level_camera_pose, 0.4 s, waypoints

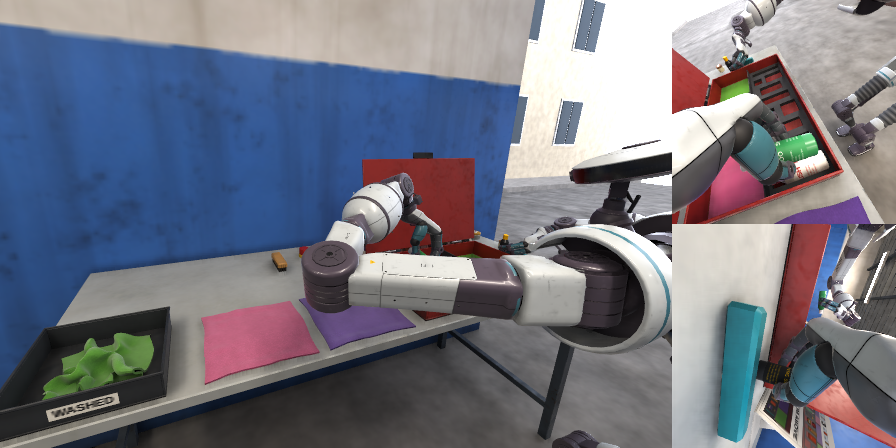R 771 487 1340, -69 42 59, -65 0 -76, 30, tips 21 31 153, 29 81 155, 6 81 154. L 298 390 952, -3 96 -27, -89 -15 -43, 36, tips 21 -27 153, 30 -84 155, 6 -84 154. Base. Camera 1361, 1 28 96, 100 -2 0
R693622585431542559435500424030t500500500i500500500m500500500 L574598488497596473411485457036t500500500i500500500m500500500 B500500500

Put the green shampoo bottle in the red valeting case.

R693622585431542559435500424015t501515496i500489497m500496499 L586610490504591459410485460022t501486498i500509498m500504499
